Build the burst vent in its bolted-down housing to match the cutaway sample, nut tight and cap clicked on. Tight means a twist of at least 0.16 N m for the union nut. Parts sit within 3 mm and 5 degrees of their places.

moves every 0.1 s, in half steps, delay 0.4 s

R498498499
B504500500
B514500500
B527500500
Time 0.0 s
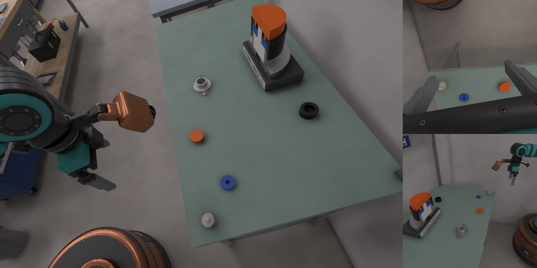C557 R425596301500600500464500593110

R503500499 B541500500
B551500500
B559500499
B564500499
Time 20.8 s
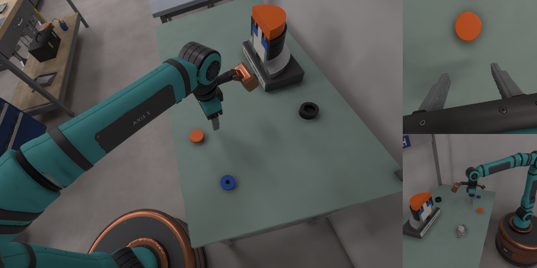C557 R484633349498600500464500593068

R519524369
R518528380499500497500
R515534392
R515540415
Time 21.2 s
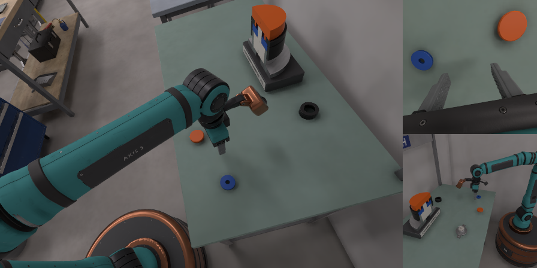C557 R488636328499600500464500593068

R512544436
R509540459
R505532478
R501520489
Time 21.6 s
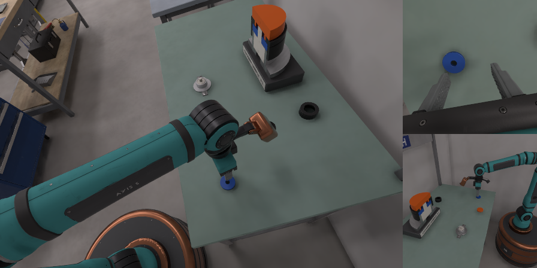C557 R491641310500600500464500593068

R500510496501500498500
hold
hold
hold
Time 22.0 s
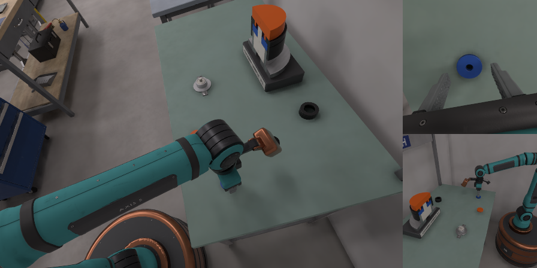C557 R492647303500600500464500593068

hold
hold
hold
R497498501
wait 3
R498502499
R501508498500500500495
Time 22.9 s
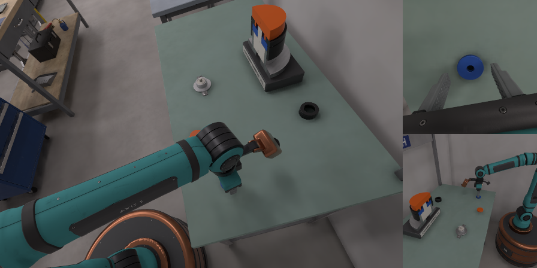C557 R492648303500600500464500593068

R501512498
R501516498500500500497
R500518500
R498520499
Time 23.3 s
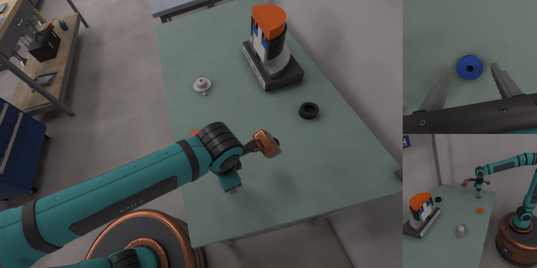C557 R492648303500600500464500593067

R498518499
R498516499
hold
hold
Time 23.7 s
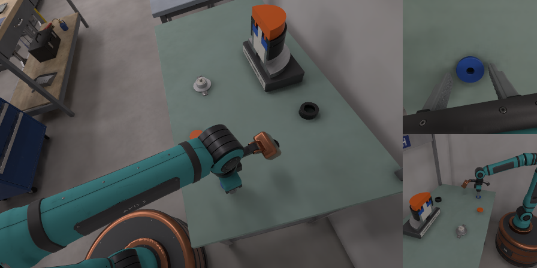C557 R493651303500600500464500593060

hold
R498500499500500500494
hold
hold
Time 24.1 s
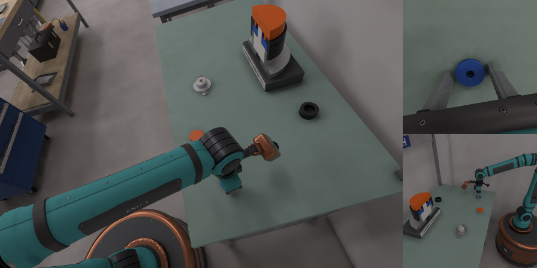C557 R493653303500600500464500593060

hold
R498498499500500500493
hold
R498496499500500500493
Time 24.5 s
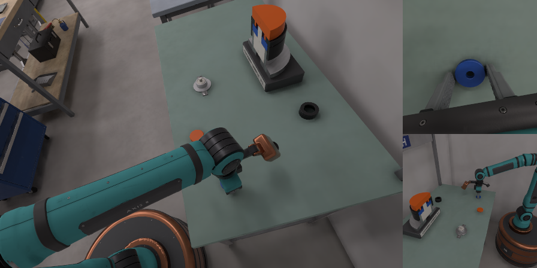C557 R493654303500600500464500593054

hold
R498496499500500500493
R498498499
hold
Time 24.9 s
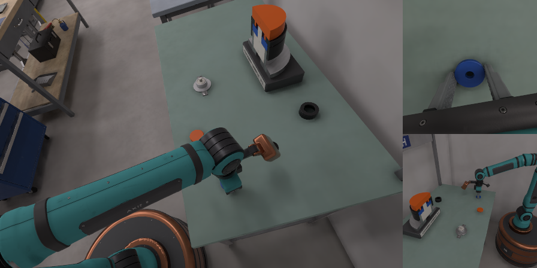C557 R493654303500600500464500593047

hold
R499490497
R501482498
R500464500
R497448505
R494430519
R492420536
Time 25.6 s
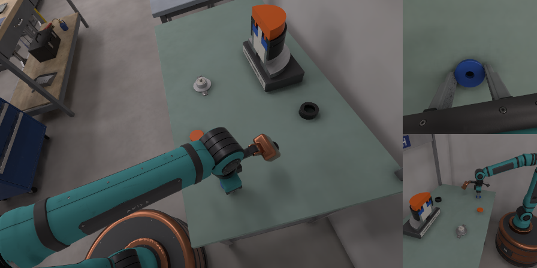C557 R493653303500600500464500593047

R488424564
R483432589
R478448611
R474460623
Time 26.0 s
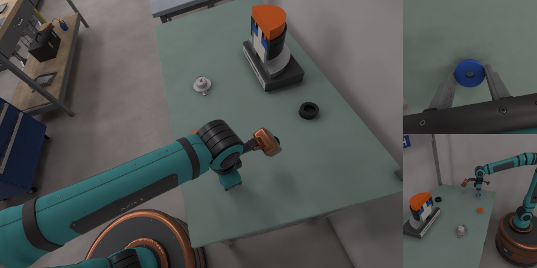C557 R492646304500600500464500593047

R473470629
R473476633
R474480636
R475482637
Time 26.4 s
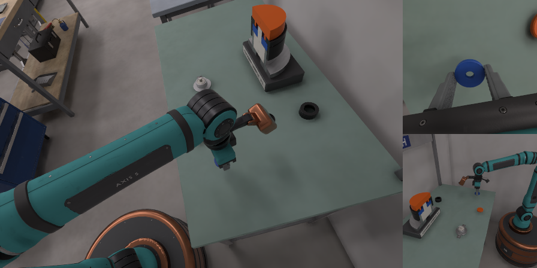C557 R490636318500600499464501593047

R474484639
R473486638
R472488640
R470490639
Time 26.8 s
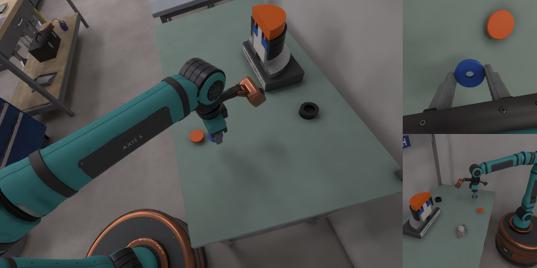C557 R486632338500600499464501593047

R473492638
R474494636
R475498634
R475500634
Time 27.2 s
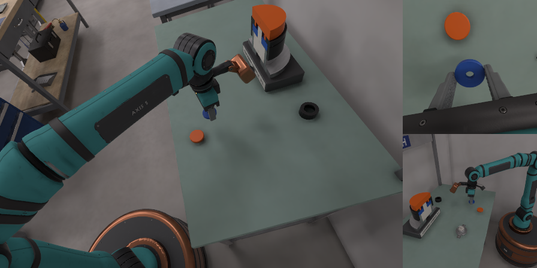C557 R483630360500600499464501593047

R476502632
R477502631
R477506622
R478510611
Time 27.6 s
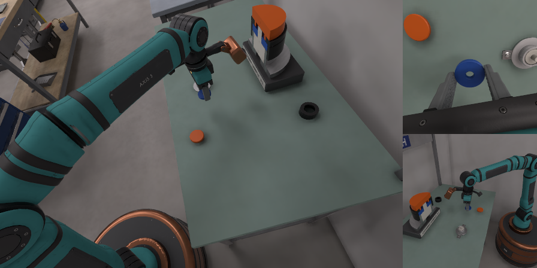C557 R479630381500600499464501593047

R481518594
R484522576
R488522551
R494522528
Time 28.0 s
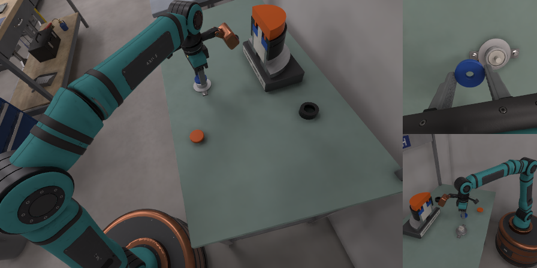C557 R475631401500600499464501593047

R496520511
R498520504
R498520499
R499518497
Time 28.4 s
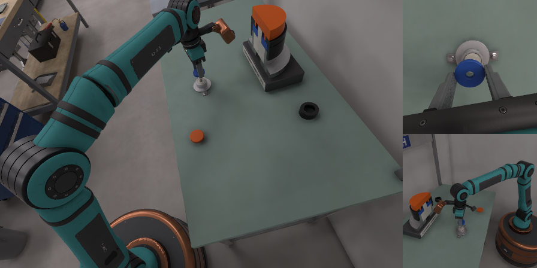C557 R473635412500600499464501593047

R499516497
R499514497
R499510497
R497508496
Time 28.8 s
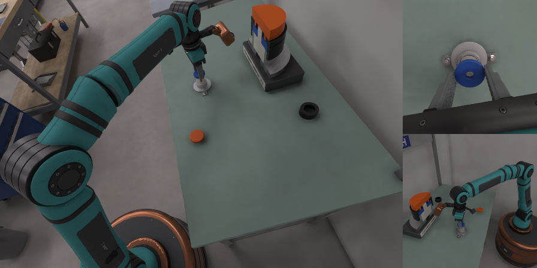C557 R473638414500600500464500593047

R497504496
hold
hold
R499498497
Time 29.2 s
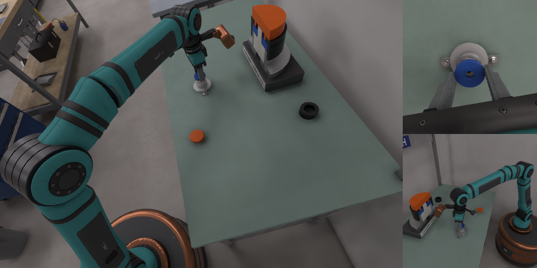C557 R473641414500600500464500593047

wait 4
R500496496
hold
hold
hold
R497498496
R497502496
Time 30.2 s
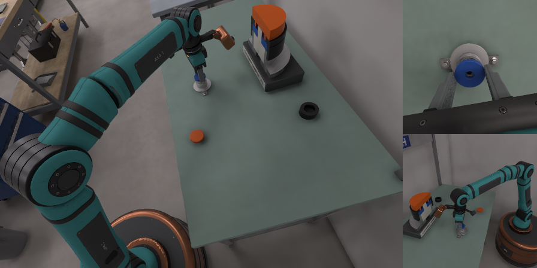C557 R473641413500600500464500593047

hold
R497504496
hold
R497502496
R499500497
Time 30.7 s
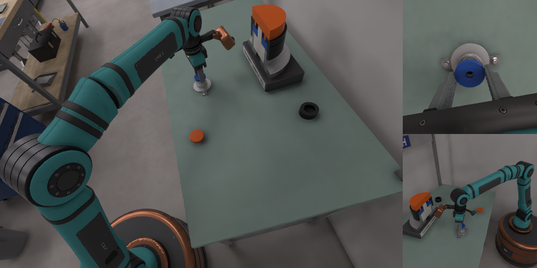C557 R473642413500600500464500593047

R499502497
R501504498
R501506498
R499510497
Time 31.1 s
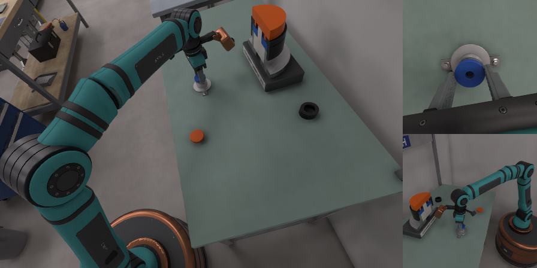C557 R473643413500600500464500593047

R499496497
hold
hold
hold
hold
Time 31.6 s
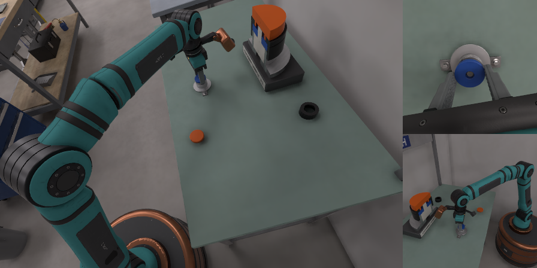C557 R473644413500600500464500593047

hold
hold
hold
hold
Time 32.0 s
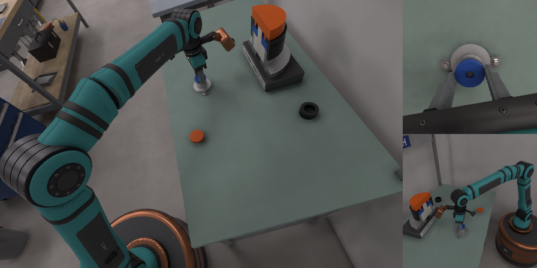C557 R473643413500600500464500593047

hold
R501498498
R500500500
R500502500
R498504499
R499506497
R499506497
R499506497
R498506499
R498506499
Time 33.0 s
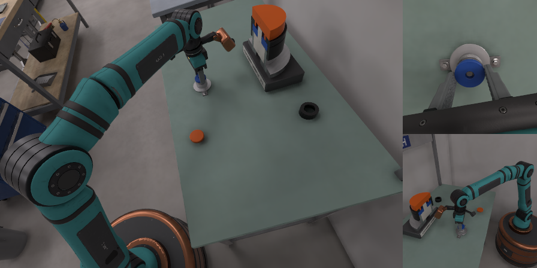C557 R473644413500600500464500593047

R498506499
R499504497
R499504497
R499502497
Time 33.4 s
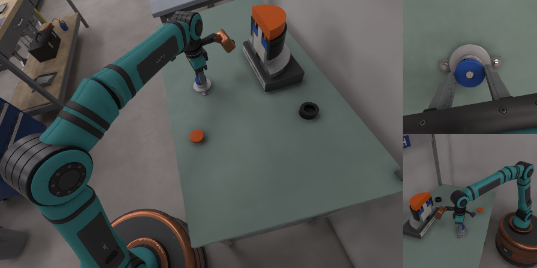C557 R473645413500600500464500593047

hold
R499500497
hold
hold
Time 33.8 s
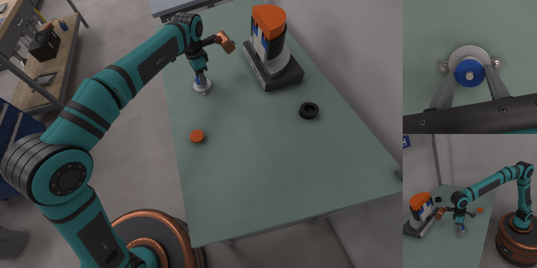C557 R473646413500600500464500593047

R499500497500500500514
R499500497500500500513
hold
hold
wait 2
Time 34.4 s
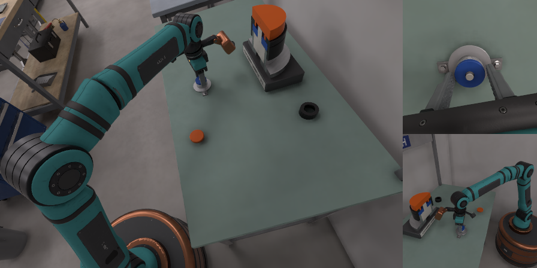C557 R473647413500600500464500593060

R499494497500498500500
R498492499500496500500
R498486499500494500500
R499482497500490500503
R500474496501484498500
R502468492501480498504
R503460486500476500500
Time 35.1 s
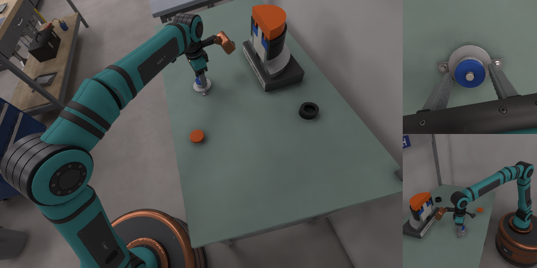C557 R473646413500600500463500593060

R508458481500472500503
R514458474500468500500
R521460466500464500504
R527464458500460500500
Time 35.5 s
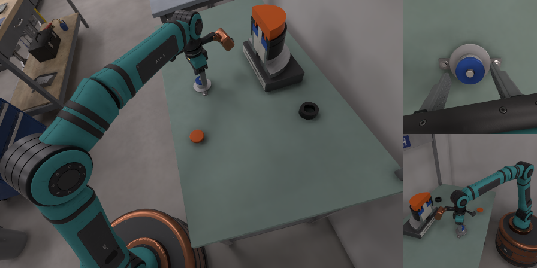C557 R473644413500600500457500590065

R533468452500458500503
R539472449502456501500
R542476448502454501504
R548480446500452500500
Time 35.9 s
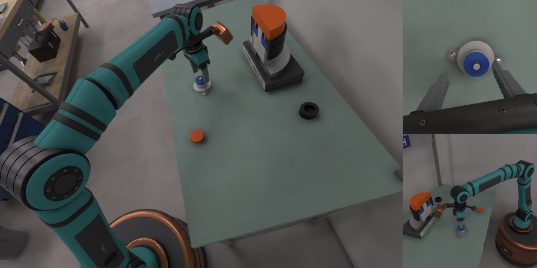C557 R475638410500600500443501582072

R550482445500450500504
R553484445500450500500
R555488446500450500500
R554490447500450500500
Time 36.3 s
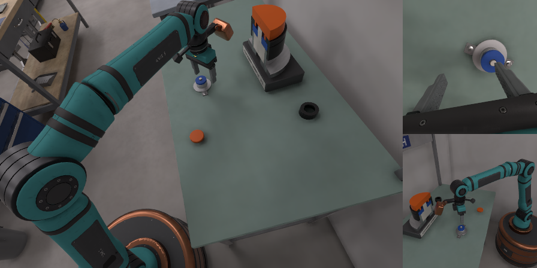C557 R481634403500600500426500567079

R557494449500450500500
R558494452500450500500
R561494451500450500500
R562496454500448500500
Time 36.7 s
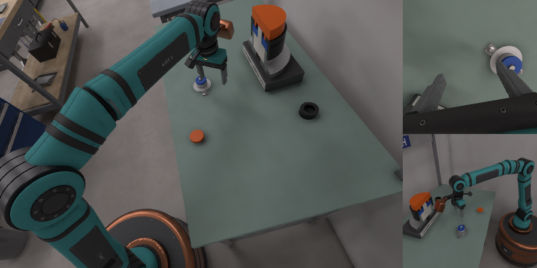C557 R489632395500600500410500545083

R563496455500448500500
R564498458500450500500
R564496458501450498500
R564496458501450498500
